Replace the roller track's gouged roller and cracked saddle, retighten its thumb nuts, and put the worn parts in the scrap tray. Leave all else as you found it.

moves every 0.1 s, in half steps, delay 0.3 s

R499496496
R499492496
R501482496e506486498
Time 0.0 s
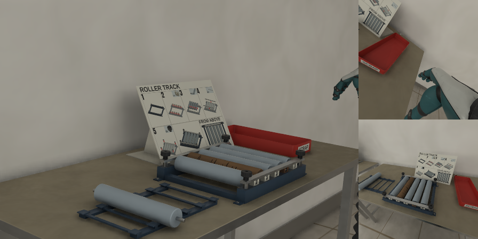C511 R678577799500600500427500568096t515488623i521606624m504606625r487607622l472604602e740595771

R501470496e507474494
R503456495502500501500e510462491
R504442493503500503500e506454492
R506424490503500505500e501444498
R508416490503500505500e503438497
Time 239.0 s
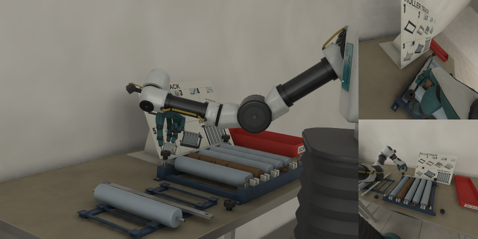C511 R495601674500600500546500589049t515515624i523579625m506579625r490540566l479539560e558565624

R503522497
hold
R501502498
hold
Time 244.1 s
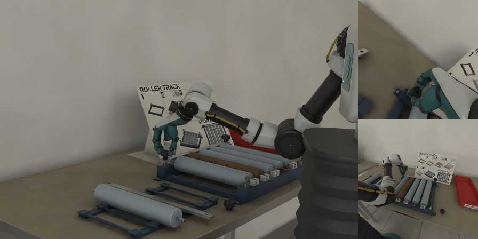C511 R495609674500600500417500556022t515528624i523565625m504564625r490543556l478541551e588585636

R498498499500456500500
R498498499500458500500
R498498499500458500500t501538482
R498498499498456501500
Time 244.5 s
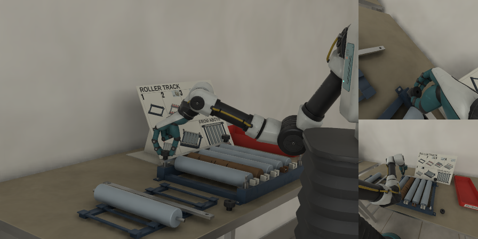C511 R495609674500600500405500530022t515528624i523565625m504564625r490543556l478541551e591583643

R498498499498456501500
R498498499498456501500
R498498499500456500500
R498498499500456500500
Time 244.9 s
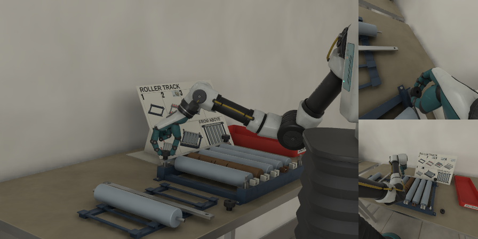C511 R495609674500600501400500502022t515528624i523565624m504564625r490543556l478541551e592580649

R498498499500456500500
R498498499498458501500
R498498499498458501500
R498498499500456500500
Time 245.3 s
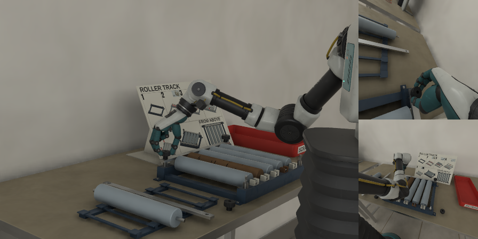C511 R495609674500600501404500474022t515527624i523565624m504564625r490543556l478541551e590577654

R498498499500456500500
R498496499500456500500
R498496499498456501500
R497498497500456500500
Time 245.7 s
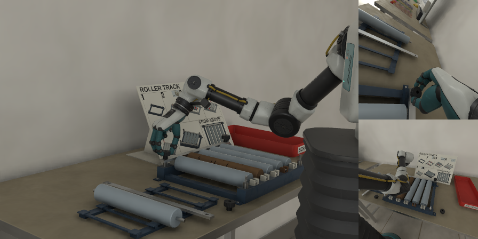C511 R495609674500600500415500448022t515528624i523565624m504564625r490543556l478541551e586572656

R497498497500456500500
R497498497499458498500
R497498497499456498500
R498498499500458500500
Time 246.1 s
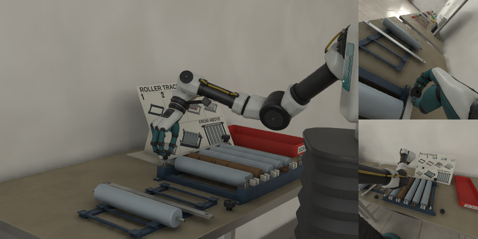C511 R495609674499600500433500425022t515528624i523565624m504564625r490543556l478541551e579567656

R497498497500464500500
R499498496500474500500
R499498496500484500500
hold
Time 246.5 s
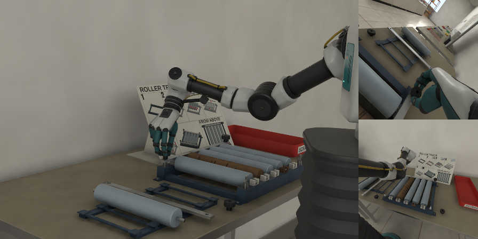C511 R495609674500600500457500410022t515528624i523565624m504564625r490543556l478541551e569560655

hold
Rt500538483
hold
Rt499520493i499490497m501490496
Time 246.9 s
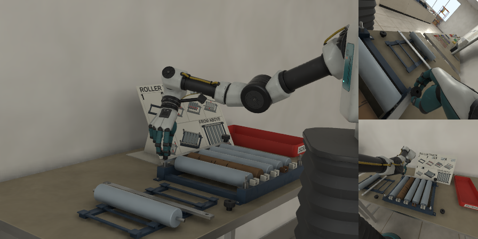C511 R495609674499600500468500405022t515528624i523566624m504564625r490543556l478541551e564555654

Rt501500500i500499500m500499500
Rt500498500i500502500m500502500
R499498496t499497500i500504500m499504500
Rt499490500i499511500m500511500r500499502l500499501
Rt499488500i500515500m501512500r500500504l501497503
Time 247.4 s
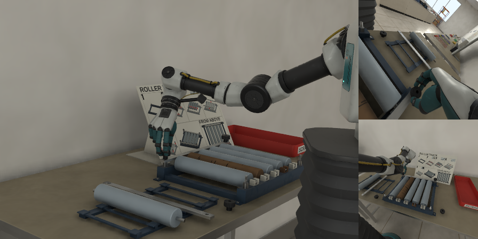C511 R495609674499600500469500405024t516526624i524566625m504565625r490543556l478541551e564555653

Rt500491500i500508501m502508500r500499504l500498505
Rt500498500i500501500m502503500l500499503
Ri500497500r500497504l500500502
Rr500498504l501500502
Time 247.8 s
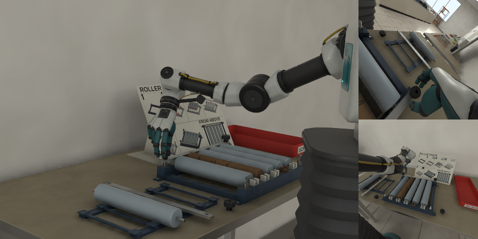C511 R494609674499600500468500405047t515516624i523579625m504576625r490543559l479539553e564555653

R503496497500508500500r500499504
R501496498500524500500r500500502
R504496499502544499500r500500502l500500502
R504496499500564500500
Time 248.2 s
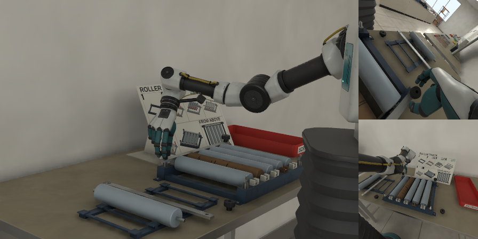C511 R495609674500600500468500405047t515515624i523578625m506577625r490540564l479539557e564555653

R505496497500578500500
R503496495498584501500l500500501
R501496496500584500500
R501496496500584500500
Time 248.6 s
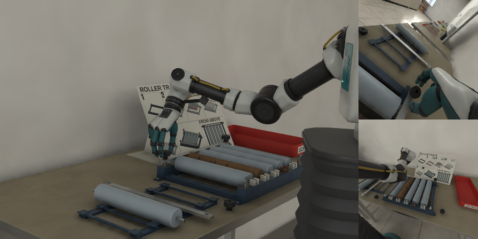C511 R495609674500600500440500420047t515515624i524578625m506577625r490540566l479539559e573563655

R501496496501584502500
R501498496501584502500
R501498498500584500500
R501498498500584500500
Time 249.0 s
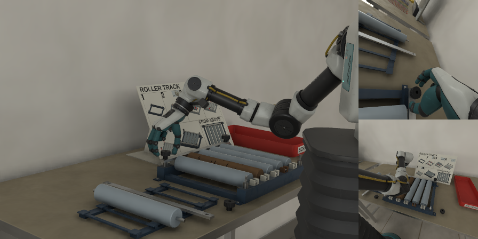C511 R495609674501600500407501463047t515515624i524578625m506577625r490540566l479539559e587574656

R501496498500584500500
R501496498500584500500
R501498498500584500500
R501498498501584498500
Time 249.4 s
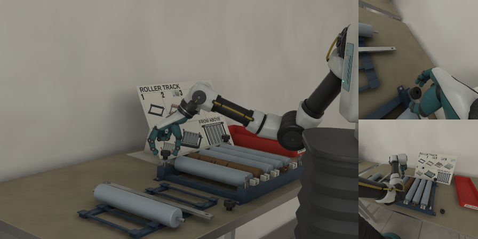C511 R495609674500600500402500518047t515515624i524578625m506577625r490540566l479539559e592581648

R499498498501584498500
R499498498501584498500
R501498498501584498500
R501498498501584498500
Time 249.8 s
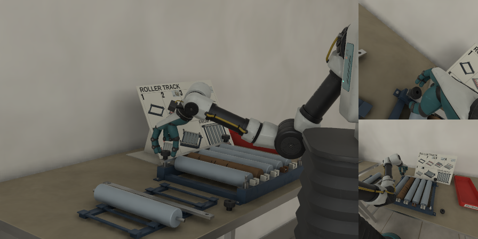C511 R495609674499600499425500566047t515515624i524578625m506577625r490540566l479539559e588585636

R501498498499584498500
R501498496499584498500
R501496496499584498500
R501494498502584499500
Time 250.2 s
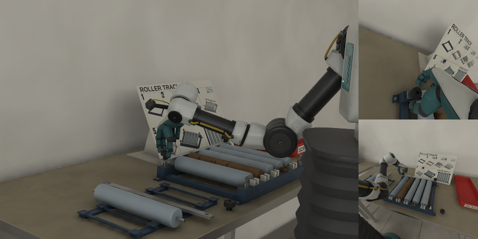C511 R495609674500600500471500596047t515515624i524578625m506577625r490540566l479539559e578582626

R501494498502584499500
R501496498500582500500
R501496498500574500500
R504496499500562500500
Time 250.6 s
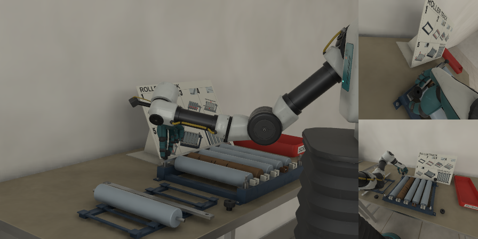C511 R495609674500600500527500596047t515515624i524578625m506577625r490540566l479539559e565573623

R504496499500540500500
R504494499500520500500
hold
hold
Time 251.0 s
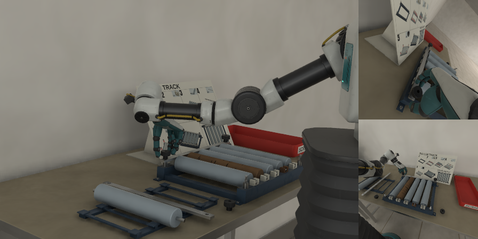C511 R495609674500600500567500575047t515515624i524578625m506577625r490540566l479539559e554559624

hold
Rt500505500i500496500m500495500
hold
Ri500496500m500495500
Rt500504500i500496500m500495500
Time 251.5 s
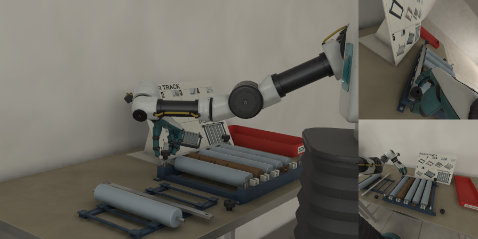C511 R495609674500600500570500571047t515515624i524578625m506577625r490540566l479539559e551556625

Ri500496500m500495500
Rt500504500i500496500m500495500
Rt500504500i500496500m500499500
Rt500504500i500496500
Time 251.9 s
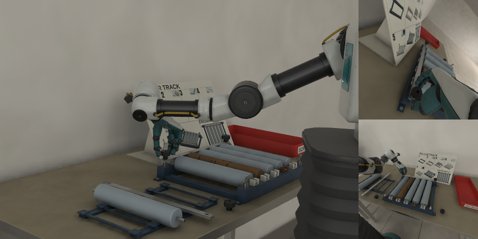C511 R495609674500600500570500571036t515521624i524573625m506571625r490540566l479539559e551556625

Rt500504500i500496500
Rt500504500i500496500
Rt500506499i500498500m500496499
Rt502521493i499490497m500488495r500500498l500501498
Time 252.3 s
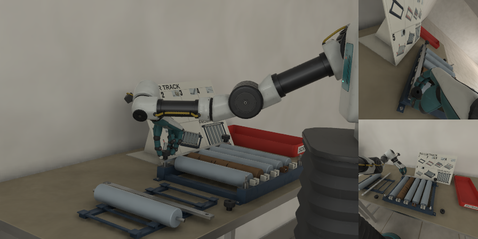C511 R495609674500600500570500571028t515525624i524568625m506569626r490540566l479539559e551556625

Rt504535485i498483494m499481492r500500497l501500497
Rt504538482i497480492m499480491l501501497
R503496497t503532487i497483494m500483493r500500497l501501497
Rt502527490i497485496m501485495r500500497
Rr500500497l500500498
